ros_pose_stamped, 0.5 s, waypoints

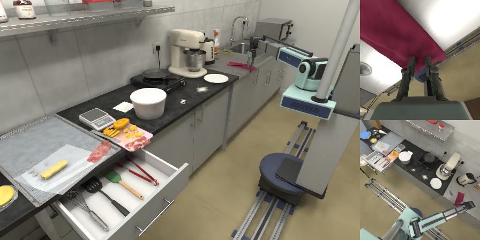R 621 -416 163, 2 2 -100, -63 -77 -2, 24. Base. Camera -126 1579 834, 53 -66 -53, -78 -62 0
pose: {position: {x: 0.6208, y: -0.4158, z: 0.1626}, orientation: {x: -0.942, y: 0.336, z: -0.004, w: 0.010}}
gripper: {position: 0.0235}
base: {forward: 0.0000, left: 0.0000, turn_left: 0.000}

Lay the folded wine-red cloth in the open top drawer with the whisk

pose: {position: {x: 0.5976, y: -0.4148, z: 0.1840}, orientation: {x: -0.882, y: 0.448, z: -0.083, w: 0.119}}
gripper: {position: 0.0376}
